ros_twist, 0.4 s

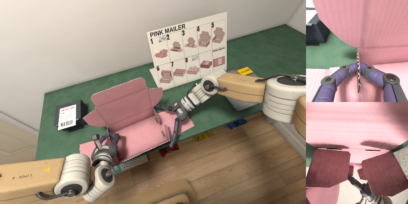R 430 -112 41, -7 83 -55, -100 -9 0, 126, tips 0 -101 127, 0 102 128. L 457 104 54, 82 -4 -57, 0 -100 7, 0, tips 0 9 145, 0 -4 146. Base. Camera 179 -48 610, 55 -12 -83, -31 -95 -7

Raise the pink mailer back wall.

right_twist: {linear: {x: 0.001, y: -0.003, z: 0.000}, angular: {x: 0.00, y: 0.00, z: 0.00}}
right_gripper: {position: 0.126}
right_thumb: {thumb_x: 0.000, thumb_y: 0.000, thumb_z: 0.000}
right_index: {index_x: 0.000, index_y: 0.000, index_z: 0.000}
left_twist: {linear: {x: 0.000, y: 0.000, z: 0.000}, angular: {x: 0.00, y: 0.00, z: 0.00}}
left_gripper: {position: 0.000}
left_thumb: {thumb_x: 0.000, thumb_y: 0.000, thumb_z: 0.000}
left_index: {index_x: 0.000, index_y: 0.000, index_z: 0.000}
cmd_vel: {linear: {x: 0.000, y: 0.000}, angular: {z: 0.000}}
